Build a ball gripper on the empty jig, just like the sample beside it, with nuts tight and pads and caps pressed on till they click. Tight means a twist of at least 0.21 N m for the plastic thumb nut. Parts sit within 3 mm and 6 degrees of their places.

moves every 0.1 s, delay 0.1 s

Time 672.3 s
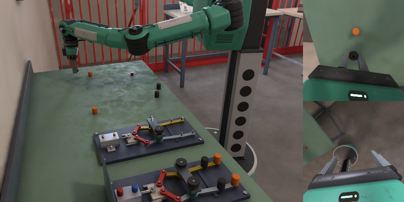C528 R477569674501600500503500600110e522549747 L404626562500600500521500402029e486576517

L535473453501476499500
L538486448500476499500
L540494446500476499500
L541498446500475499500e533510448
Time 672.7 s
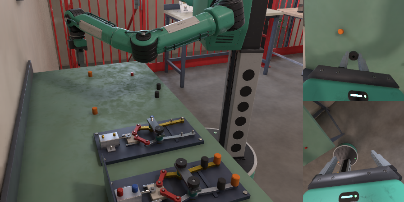C528 R477569674501600500503500600110e522549747 L418614544499600500553501415029e495577493

L542499447500475499500e536506450
L542500448500476499500e538505454
L542500447501476499500e542505456
L542500447501475499500e544500458
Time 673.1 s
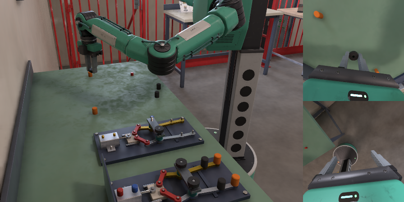C528 R477569674501600500503500600110e522549747 L435613522499600500580501439029e511580471

L541499449500475499500e545497462
L542500448500475499500
L542501448500476499500
L541501448500476499500
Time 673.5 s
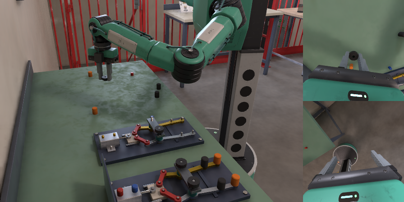C528 R477569674501600500503500600110e522550747 L453613500499600501596501473029e532579454

L540500447500476500500
L541499447500476500500
L541499448500476500500
L541499448500475499500
